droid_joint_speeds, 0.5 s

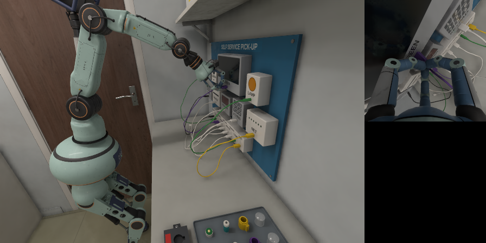R joints 10 11 99 13 20 161, 613 -96 340, 67 -6 -74, -75 -1 -67, 0, tips 0 -7 130, 8 4 133, -8 4 133. Torso joints 255. Base. Camera 319 -836 539, 12 90 -42, 98 -17 -9

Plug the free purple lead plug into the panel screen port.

[0.00, -0.03, 0.04, 0.01, -0.01, -0.02, 1.00, 0.000, -0.001, 0.003, 0.002, 0.000, 0.002, -0.002, 0.002, 0.002, 0.000, 0.000, 0.000, 0.000]
